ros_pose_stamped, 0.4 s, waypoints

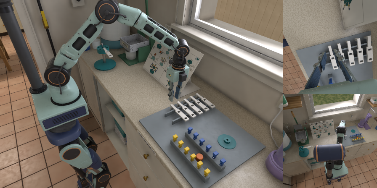R 530 -246 116, -1 1 -100, 100 0 -1, 30. Base. Camera -38 -853 793, 40 67 -63, 86 -52 0
pose: {position: {x: 0.5299, y: -0.2456, z: 0.1155}, orientation: {x: -0.708, y: -0.707, z: 0.000, w: 0.006}}
gripper: {position: 0.0300}
base: {forward: 0.0000, left: 0.0000, turn_left: 0.000}

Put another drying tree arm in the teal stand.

pose: {position: {x: 0.5320, y: -0.2471, z: 0.0560}, orientation: {x: -0.708, y: -0.707, z: 0.002, w: 0.001}}
